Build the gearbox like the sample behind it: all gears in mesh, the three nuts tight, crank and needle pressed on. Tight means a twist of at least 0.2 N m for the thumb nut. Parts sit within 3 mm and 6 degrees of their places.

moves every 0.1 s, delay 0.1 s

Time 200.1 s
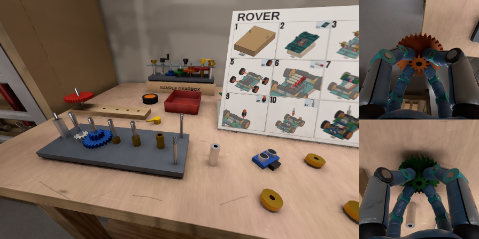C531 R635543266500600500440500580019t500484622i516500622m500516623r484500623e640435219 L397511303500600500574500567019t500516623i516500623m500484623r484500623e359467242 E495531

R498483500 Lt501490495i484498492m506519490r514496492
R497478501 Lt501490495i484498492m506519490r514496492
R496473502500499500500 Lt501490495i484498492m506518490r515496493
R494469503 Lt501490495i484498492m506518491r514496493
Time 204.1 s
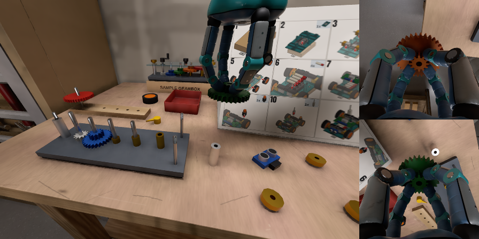C531 R518515300501600500401501487018t500484622i516500622m500516623r484500623e591473302 L397511303500600500574500567019t500516623i516500623m500484623r484500622e359467242 E495531

R461497500500489501500t499515492m497476486 Lt501490495i484498492m506519490r514495493
R461499500500489501500t499515492m497476486 Lt501490495i484498492m506518490r514495493
R461501501500488500500t499515492m496476486 Lt501490495i484498492m506518490r514495493
R460501501500488500500t499515492m496476486 Lt501490495i484498492m506518490r514495493
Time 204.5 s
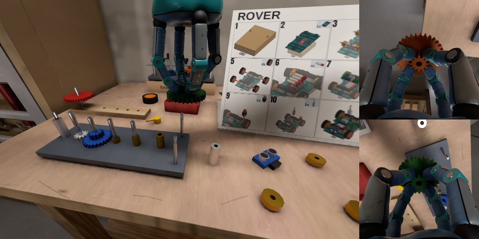C531 R501515300500600500405500469018t500484622i516500622m500516623r484500623e575473305 L397511303500600500574500567019t500516623i516500623m500484623r484500622e359467242 E495531

R460501499500489501500t499515492m496476486 Lt501490495i484498492m506518490r514495493
R462500499501489501500t499515492m496476486 Lt501490495i484498492m506519490r514495493
R465500500501490500500t499515492m496476486 Lt501490495i484498492m506519490r514495493
R470501501500492500500t499515492m496476486 Lt501490495i484498492m506518490r514495493
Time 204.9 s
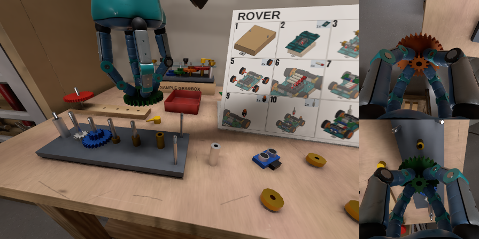C531 R484516300500600500411500454018t500484622i516500622m500516623r484500623e558472304 L397511303499600500574500567019t500516623i516500623m500484623r484500622e359467242 E495531

R475503501500494500500t499515492m496476486 Lt501490495i484498492m506518490r514495493
R480503501t499515492m496476486 Lt501490495i484498492m506518490r514495493
R483503501501499501500t499515492m496476486 Lt501490495i484498492m506519490r514495493
R486503501t499515492m496476486 Lt501490495i484498492m506519490r514495493
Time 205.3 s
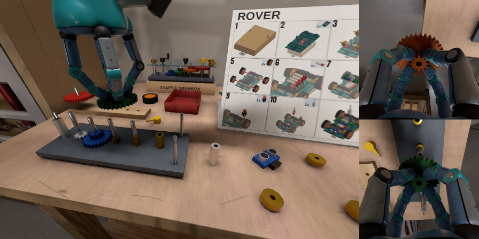C531 R474518301501600500415500447018t500484622i516500622m500516623r484500623e546472301 L397511303500600500574500567019t500516623i516500623m500484623r484500622e359467242 E495531

R488504499t499515492m496476486 Lt501490495i484498492m506518490r514495493
R490504499t499515492m496476486 Lt501490495i484498492m506518490r514495493
R493504498t499515492m496476486 Lt501490495i484498492m506518490r514495493
R496505499t499515492m496476486 Lt501490495i484498492m506519490r514495493
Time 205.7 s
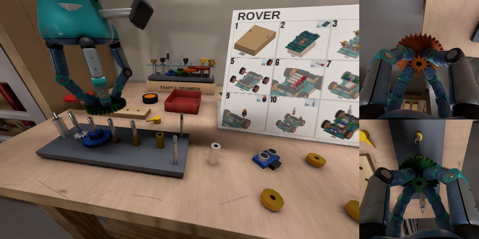C531 R469520301500600500415500447018t500484622i516500622m500516623r484500623e541473299 L397511303500600500574500567019t500516623i516500623m500484623r484500622e359467242 E495531

R498506499t499515492i479500487m496476486 Lt501490495i484498492m506519490r514495493
R500506499t499515492m496476486 Lt501490495i484498492m506518490r514495493
R500504499t499515492i479500488m496476486 Lt501490495i484498492m506518490r514495493
R500502499t499515492m496476486 Lt501490495i484498492m506518490r514495493
